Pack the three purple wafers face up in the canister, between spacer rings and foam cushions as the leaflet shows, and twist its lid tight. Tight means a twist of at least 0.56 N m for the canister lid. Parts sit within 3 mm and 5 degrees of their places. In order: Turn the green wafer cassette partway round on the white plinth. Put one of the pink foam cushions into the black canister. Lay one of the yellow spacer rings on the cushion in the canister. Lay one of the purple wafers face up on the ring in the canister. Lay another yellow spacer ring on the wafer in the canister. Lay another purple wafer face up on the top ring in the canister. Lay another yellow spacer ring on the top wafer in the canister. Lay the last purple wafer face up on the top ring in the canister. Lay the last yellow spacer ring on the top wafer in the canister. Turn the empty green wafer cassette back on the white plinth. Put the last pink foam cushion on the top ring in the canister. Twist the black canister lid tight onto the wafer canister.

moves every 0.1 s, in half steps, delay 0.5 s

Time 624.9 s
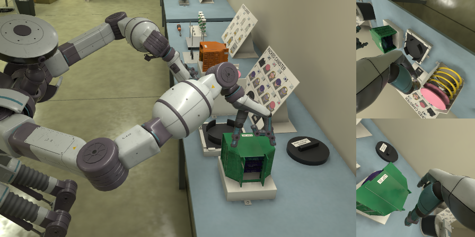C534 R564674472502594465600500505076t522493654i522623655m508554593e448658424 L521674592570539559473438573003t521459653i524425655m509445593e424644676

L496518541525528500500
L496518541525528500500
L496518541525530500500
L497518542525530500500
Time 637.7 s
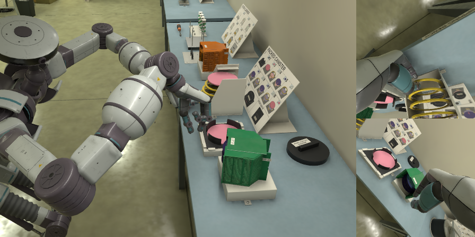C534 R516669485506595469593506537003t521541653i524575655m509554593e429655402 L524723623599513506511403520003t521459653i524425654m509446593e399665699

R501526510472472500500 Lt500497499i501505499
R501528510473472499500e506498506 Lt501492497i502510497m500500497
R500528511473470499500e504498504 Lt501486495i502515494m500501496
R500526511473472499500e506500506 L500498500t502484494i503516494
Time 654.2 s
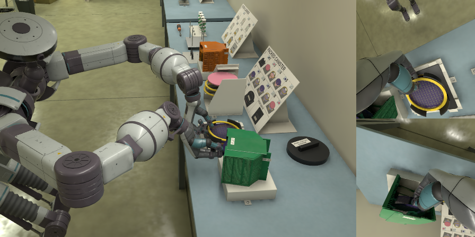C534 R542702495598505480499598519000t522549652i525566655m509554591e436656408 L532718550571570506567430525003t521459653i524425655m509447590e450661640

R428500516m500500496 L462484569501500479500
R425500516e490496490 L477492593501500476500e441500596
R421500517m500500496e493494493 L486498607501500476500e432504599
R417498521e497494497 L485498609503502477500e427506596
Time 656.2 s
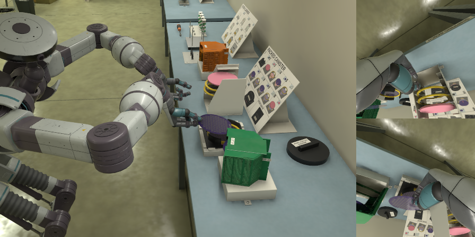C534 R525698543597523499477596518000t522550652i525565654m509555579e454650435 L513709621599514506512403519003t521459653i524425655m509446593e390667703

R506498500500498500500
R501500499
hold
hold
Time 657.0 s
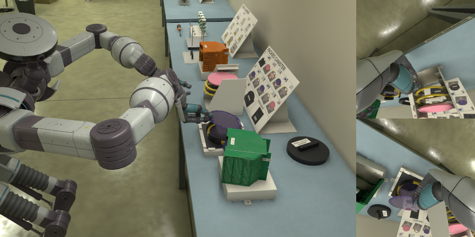C534 R532697546596527506472595517000t522550652i525565654m509555579e454650437 L512709622599513506511403520003t521459653i524425655m509446593e390667703

R504552516 L565498503
R504546507501500499500t502510497i502490497 L554498503
R500536503t501503499i501497499 L540500503
R499524501t500499500i500500499 L531498503t500499500i500503500
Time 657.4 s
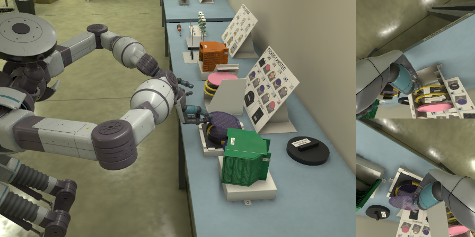C534 R533702549596526506474595518000t522550652i525565654m509555579e456653439 L518709622599512506511403520003t521459653i524425655m509446593e393667701

R500512500500500503500i500501500 L518500501t500496500i500506500
R501504499500500506500t500499500 Li500506500
R501496499499500513500i500501500 L500500500t500496500i501507500
R503494500499500521500t500497500i499502500 Lt500496500i501506499
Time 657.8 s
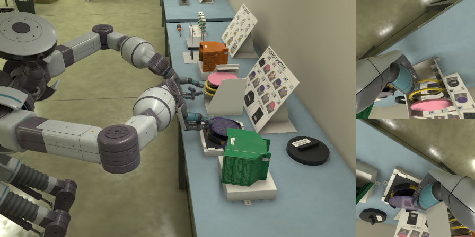C534 R534712551597525507475595518000t522550653i526566655m509555579e457658441 L530709623599513506511403520003t521459653i524425655m509446593e400666698

R504492501499500530500t500494500i498507499m500499504 Lt500496500
R504494501499500535500i498507500m500499508e507484521 Lt500498500i500504499
R503494500499498538500i499505500m500500506 Lt501493497i501509497m500500497
R500496503499498538500m500500503 Lt502488496i503516495m500501496
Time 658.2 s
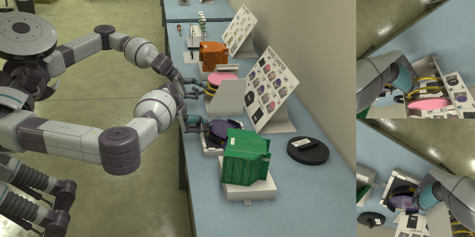C534 R534714551595529507470594518000t521548653i526567655m509555579e458659441 L533709623599513506511403520000t521455653i524431656m509446593e402667697

R497498500497500534500m500500503 Lt502485495i503517494m500501496
R494504500499502527500 Lt502485495m500500496
R492510500499500516500m500500503 L487500499t502484495m500500496
R486514497499500504500m500500503e500498500 L472498497m500500496
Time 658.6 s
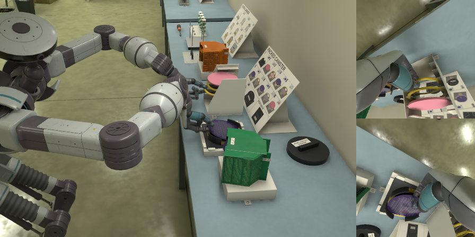C534 R534713551586551507449584517002t521542653i524574655m509554585e459656445 L533709623599513506511403520000t521454653i525434656m509446593e402667697

R472498497500500494500 L449498497m500500496
R455478494500502489500m500500503 L431498496e458494523
R450468482501502484500m500500503 L419498496m500500496
R456466467501502482500 L415496494
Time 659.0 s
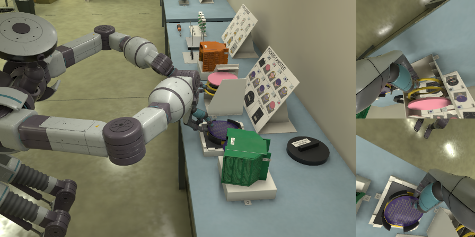C534 R532715552574566507433573516002t521542653i524575655m509554588e460657449 L532709623599513506511403520000t521454653i525436655m509446587e401667697

R473476445499506479500 L411502493
R489478429497512472500 L411500484m500499498
R497480415497516469500 L421500460
R500480407497516469500e458492429 L439498434e521494493
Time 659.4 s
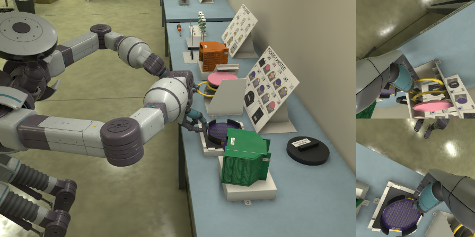C534 R525711550579561506439578517002t521542653i524575655m509554592e458653443 L519708622599512506511403520000t521453653i525435655m509446583e393666701

R506480401496514470500e455494429 L472494410500500503500
R506480401494514469500e455504432 L499488397500500506500
R507478402496516467500e452504432 L518484391500500508500
R504484405497516469500 L528484393499500510500
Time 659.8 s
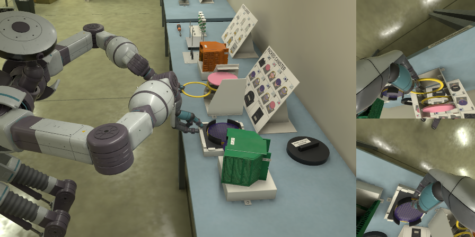C534 R521706536590544499457588519002t521542653i524575655m509554593e451651430 L500708618599512506511403520000t521453653i525435655m509445580e385668705

R503484421497512475500 L542482395499500510500
R501488439497510480500 L555486402500500508500
R503492460499508487500 L569490414500500508500e592480417
R501496476500504492500 L576492421499500507500
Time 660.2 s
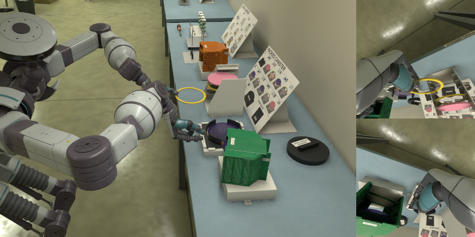C534 R523700514597523489480596520002t521542653i524575655m509554593e441651415 L497706598599516505514403520000t521453653i525435655m509445579e402664697

R501498487500502494500 L579492424500500506500
R500498492 L576492424500500506500
R500498497499502499500 L571494432499500504500
L559496443499500504500
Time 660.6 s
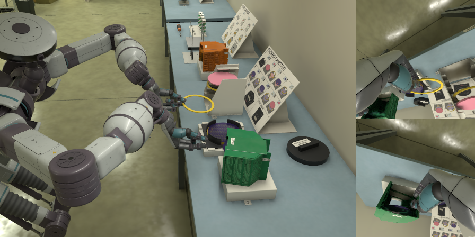C534 R523697500598508481496598520002t521542653i524575655m509554593e434654406 L508703578597522506521404520000t521453653i525435655m509445579e424661679

L541496462t503484495m500499499
L524496479
L511498489500502500500e507494487
L506500494e503494494
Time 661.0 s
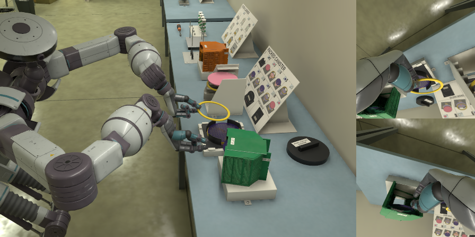C534 R523696498598505480499598520002t521542653i524575655m509554593e432654405 L525702562596527506525405520000t521453653i525435655m509445579e438659662

R500500500 L503500497
hold
hold
hold
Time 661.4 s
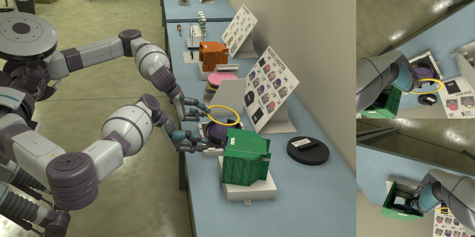C534 R523696498598505479499598520002t521542653i524575655m509554593e433654405 L531702556596528506526406520000t521453653i525435655m509444578e443658655

R511500497 L503510492499498501500
R525500494 L504522482496498501500
R545500489e504498504 L506534475496498501500
R558500487e506494506 L507540476496496501500
R558498490500498500500 L506542483
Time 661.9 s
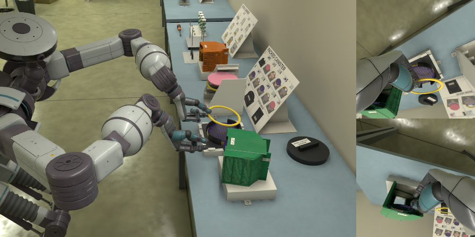C534 R523696498598505480499598520002t521542653i524575655m509554593e433654405 L531702555596528506526406520000t521453653i525435655m509444578e443658655

R548500491 L504540493499500501500t503488496i502511496
R537500491 L503532500t501496499i501504499
R527498493i500499500 L501520501t500501500i499500500
R516498496t500503500i501496500 L500510500500500503500i499500500
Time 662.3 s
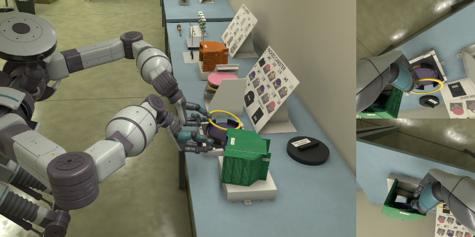C534 R532696496598505479499598520002t521542653i524575655m509554593e434654406 L532708551595529507527407524000t521453653i525435655m509444578e445662651

R507498499 L500504500500500506500t500501500
Rt500503500i501496500 L501498499499500513500i500499500
R500496500t500503500i500496500 L503496500499500521500t500502500i500497500
R500494500i500496500 L506494500499500530500t500507499i499490499m500501504
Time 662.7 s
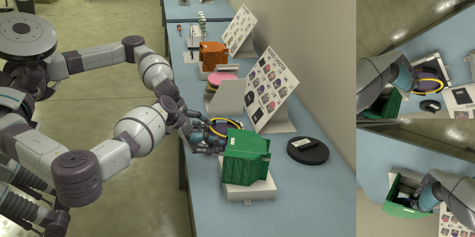C534 R541696495598505480499598520002t521542653i524575655m509554593e435654408 L533715550595530507528407524000t521454653i525434656m509444578e446666650

Rt500503500i500496500 L507494501499500535500t500508500i498485500m500502508e513484473
Rt500503500i501496500 L507494501499500538500t500505500i498485500m500502509
R500500500i500497500 L506496500499500538500t501500500i500497499m500503506
Rt500499500i500499500 L500500497497500534500t500497500i500503500m500501504
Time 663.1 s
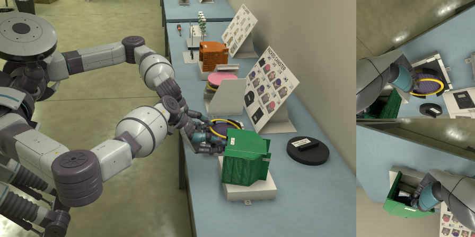C534 R541695495598505480499598520000t522545653i525570655m509554593e435654408 L533715550592539507536410525000t521456654i525435655m509444578e447665649

Rt500505498i501494497m500500498 L496504499497500525500t500496500m500500503
Rt501511496i502488495m500499496 L492510500500500514500t500497500i500503500
R499498501t501514495i502486494 L486510500m500499502
R489498503i502487495m500500496 L469498500500498494500m500499502e490490521
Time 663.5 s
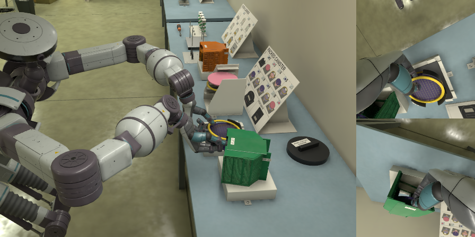C534 R541695495598505480499598520000t522548653i525566655m509554593e435654408 L533715550579561506558423525009t521463653i523420655m509447588e449663643

R475498506m500500496 L453480501500498489500
R452498509m500500496 L446468517500500483500m499499502
R436498513t502512496m500500496e487492487 L451472538501500482500
R428498516m500500496 L465478569503502477500
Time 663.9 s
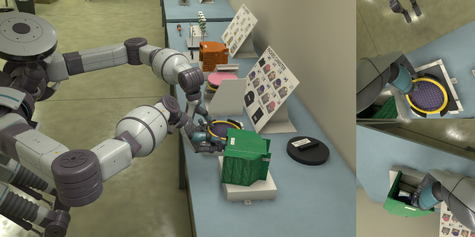C534 R541695495598505480499598520000t522549652i525565654m509553590e435654408 L531717550571571505567431526003t521459653i524425655m509447591e451664640

R424498517 L480484593501502476500
R419500518m500500496 L489490607501502476500e432500599
R415498523 L490490609503500477500
R417498533e508488511 L490488609504500476500
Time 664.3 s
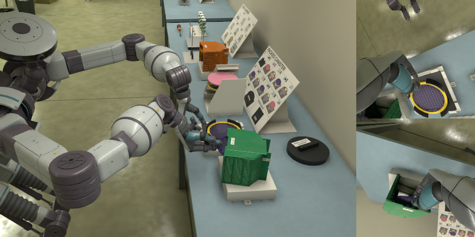C534 R532695496598505480499598520000t522549652i525565654m509554585e433654406 L522712553578562506559423526003t521459653i524425655m508446593e445661650

R425498547m500502499 L490488609504502476500
R458498571 L490490612503502477500
R490500592500500503500 L490490612503500477500
R514500602499494507500e564482589 L493490612503500477500e407510571
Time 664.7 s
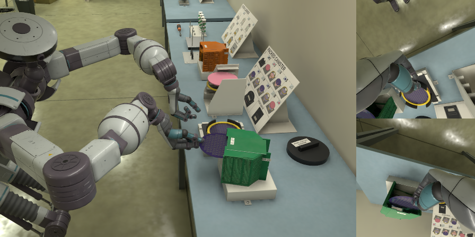C534 R516694500598505481499598520000t522549652i525565654m509554580e431653404 L519708575588547506544414524003t521459653i524425655m508446593e432661670

R524500600500488511500e555482578 L493492606503502477500e402510569
R537498593501486513500e544490569 L492490591501502479500
R548502585503484514500e535496558 L490492572503500483500
R567508572501480516500e527502547 L496496549503500489500
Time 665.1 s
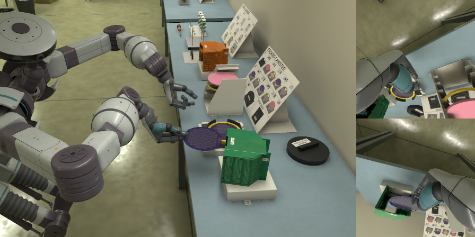C534 R506694514598505481498598520000t522549652i525565654m509556579e440651414 L517705598595531506529407522003t521459653i524425655m508446593e414664688

R581508558503478517500e520504537 L499496530501500493500
R576510540501482516500e516510527 L500500517
R564506527503484511500e510506518 L500496508500500497500
R544508516501488507500
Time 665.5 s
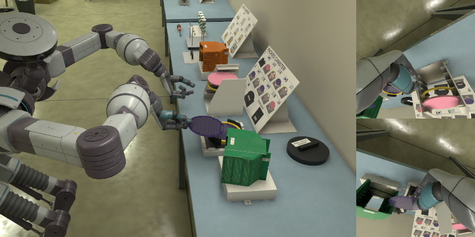C534 R513695534598514490488597519000t522549652i525565654m509556579e450648429 L516703617598517506515403520003t521459653i524425655m508446593e396666700

R528502508501492504500
R516500504 L500500500
R508500503
R503502500500498500500
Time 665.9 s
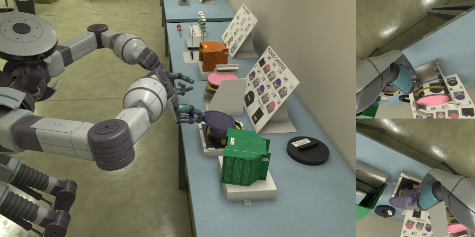C534 R528697545597525502475595518000t522549652i525565654m509556579e454649436 L516702622599513506512403520003t521459653i524425655m508446593e392667702

R500500500
hold
hold
R500514506501500499500 L514500500
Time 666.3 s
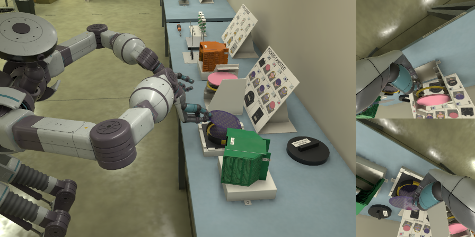C534 R532697546596527505472595517000t522549652i525565654m509556579e455650437 L516702622599513506512403520003t521459653i524425655m508446593e392667702

R501528513501500496500 L530500501
R503542520500500494500 L554500503
R504548524500500494500 L566500504
R504548518 L566500504
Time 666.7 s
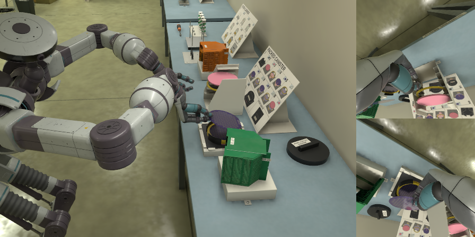C534 R532697546596527506472595517000t522549652i525565654m509556579e454650437 L516702622599513506512403520003t521459653i524425655m508446593e392667702

R504544510t502510497i502491497 L557500503
R503532503t501503499i501497499e501510501 L542500503e528496483
R500522500t500499500i500500499 L530498501t500499500i500502500e521496487
R499510499i499500500 L517498503t500495500i501505500e508494494
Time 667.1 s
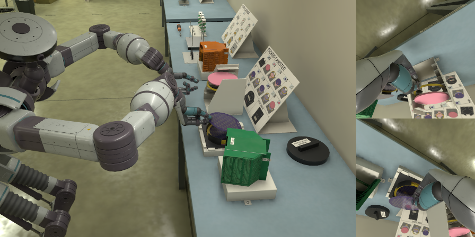C534 R533704550597524506475595518000t522549652i525565654m509556579e457655440 L525702622599513506512403520003t521459653i524425655m508446593e398667699

R499504499500498506500t500499500i500501500 Le501496499
R503494500500498514500t500499500i500501500 L503496500t500495500i501505500
R501500499499500521500t500497500i500503500 Lt500496500i500505500
R504494501499500530500t500495500i499507500m500499504 Lt500496500i500505500
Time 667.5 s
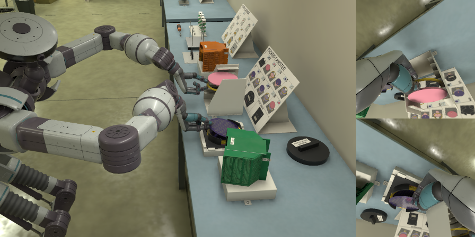C534 R534712551597523506476595518000t522548652i525566654m509556579e458658442 L535702623599513506512403520003t521459653i524426655m508446593e404667696

R506494503497500537500t500495500i499507500m500499508 Lt500498499i500503499
R504492501499500538500m500500506 Lt501493497i502508496m501500497
R500494503499500538500t500499501m500500503 Lt501487495i502513494m501501496
R497498500499500533500m500500503 Lt502485495i503514495
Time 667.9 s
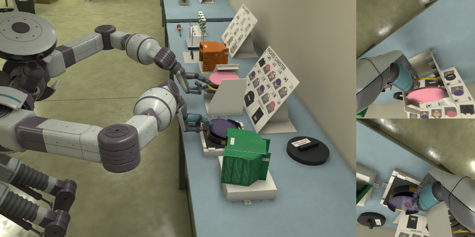C534 R533712551595532506468593517000t521546652i525567654m509556579e458657442 L536702623599513506512403520000t521453653i525431655m508446593e404666695

R496502501497500525500 L499500499i502514495m500500496
R493510499499500516500m500500503 L487500499m500500496
R486512497m500500503 L472498497m500500496
R467496496500502494500 L449498497m500500496
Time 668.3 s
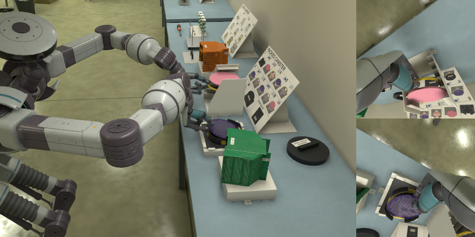C534 R533712551583556506444581516003t521542653i524574654m509555586e459655447 L536702623599513506512403520000t521452653i525433654m509446591e404666695

R450476493500502486500t500499500m500500503e486476469 L432498497
R443462477500500486500 L419498496m500500496
R446460455500500492500 L417498496
R463462424 L414498493m500499497e448496524
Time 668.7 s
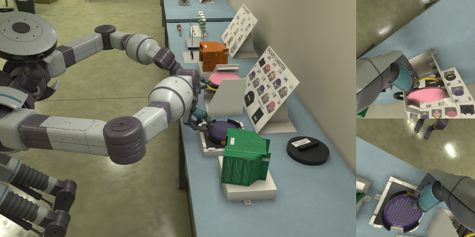C534 R531714551575566506434574515003t521542653i524575654m509555590e460656449 L534702623599513506512403520000t521452653i525433655m509446586e402666696

R477466401500500503500 L412500486e452494523
R483466393e448492414 L418498463e476494510
R482470391499500507500e445494414 L432502441m500499498
R486458393e441486418 L466494415499500501500
